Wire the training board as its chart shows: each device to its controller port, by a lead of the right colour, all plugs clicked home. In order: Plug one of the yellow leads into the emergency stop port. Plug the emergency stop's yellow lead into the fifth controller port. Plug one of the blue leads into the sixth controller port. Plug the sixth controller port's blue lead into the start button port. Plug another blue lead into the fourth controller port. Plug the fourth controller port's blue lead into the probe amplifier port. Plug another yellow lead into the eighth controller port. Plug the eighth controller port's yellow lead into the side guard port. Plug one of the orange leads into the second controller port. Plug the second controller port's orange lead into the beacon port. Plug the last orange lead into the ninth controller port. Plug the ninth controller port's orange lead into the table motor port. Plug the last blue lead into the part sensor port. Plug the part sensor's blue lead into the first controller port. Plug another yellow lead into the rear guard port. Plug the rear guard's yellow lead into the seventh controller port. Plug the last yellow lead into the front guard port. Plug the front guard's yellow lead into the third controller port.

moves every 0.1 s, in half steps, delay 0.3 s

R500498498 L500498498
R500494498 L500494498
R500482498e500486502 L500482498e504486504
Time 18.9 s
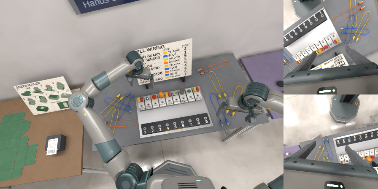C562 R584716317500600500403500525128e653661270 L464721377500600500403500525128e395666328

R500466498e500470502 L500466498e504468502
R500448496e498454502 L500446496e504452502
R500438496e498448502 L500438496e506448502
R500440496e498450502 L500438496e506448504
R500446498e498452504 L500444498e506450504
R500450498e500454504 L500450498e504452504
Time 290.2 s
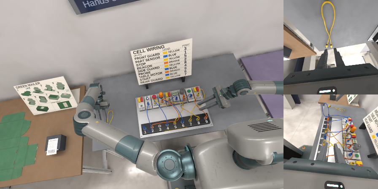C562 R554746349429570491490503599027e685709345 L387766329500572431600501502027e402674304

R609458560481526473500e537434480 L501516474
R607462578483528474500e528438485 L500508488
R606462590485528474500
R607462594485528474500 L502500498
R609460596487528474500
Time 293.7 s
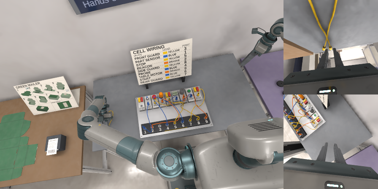C562 R624722406471595496558521579027e696677344 L388781312501564423600500501022e401683300

L501512490
hold
L500506496500500500479
hold
hold
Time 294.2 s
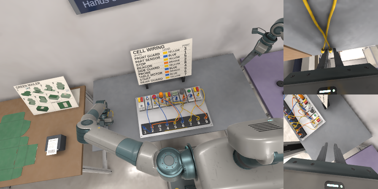C562 R624722406471595496558521579027e696677344 L388786306501564423600500501022e400685296

L501506494
hold
hold
L500488496
L500468498
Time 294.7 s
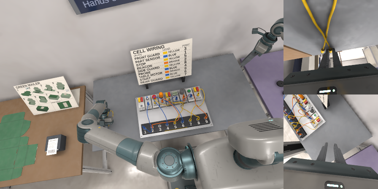C562 R624722406470595496558521579027e696677344 L388786306501564423600500501014e400685297

L503432508502500496500
L505402525503504490500
L509388543507512475500
L509390560509520459500
L509404572513526447500
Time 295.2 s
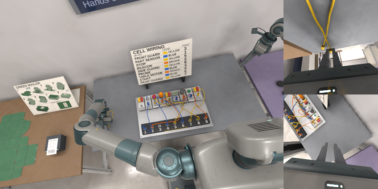C562 R624722406471596496558521579027e696677344 L388780307501565424600499501014e398682294

L510416580517528442500e511472538
L513428586519532442500e517480544
L515436593523532442500e523484557
L514444595525534445500
L514448598527534445500
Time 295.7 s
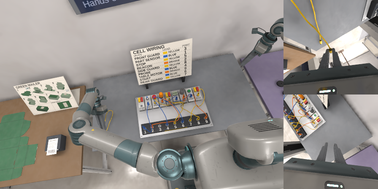C562 R624722406471595496558521579027e696677344 L390759321512570429593468483014e397674293

L516458601529534445500
L520464601531536447500
R500498498 L530474598533536450500
L543482594534536452500
L560492584536536452500
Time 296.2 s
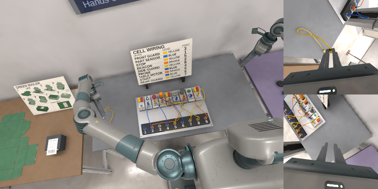C562 R624722406471596496558521579027e696676344 L393748342526575439566440454014e403672305

L575498574538538452500
L590500558542538455500
L597502542542536457500
L603498529544536457500
L608496522546536457500e476500465
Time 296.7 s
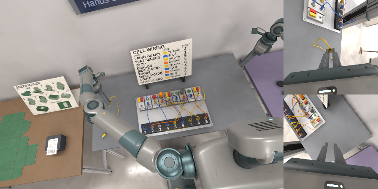C562 R624722406471595496558521579027e696676344 L404746362538578450526439425014e411675318

L611492516547536460500e473504456
L613490512547536462500e477504459
L614490508549534464500e477512461
L614498506546534468500e483514462
L609538501540526473500e489530474
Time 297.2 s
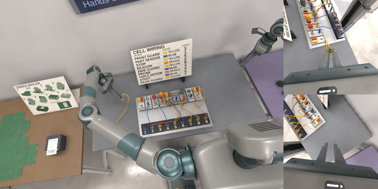C562 R624722406471595496558521579027e696677344 L426746368550579463487465407014e406675311

L599576500529520479500
L573608495518510488500
L547612496
L525590495
L513564494
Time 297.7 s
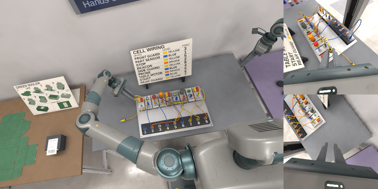C562 R624722406471595496558521579027e696677344 L448753369559577474462497407014e402679304

L505536495
L502520496
hold
hold
hold
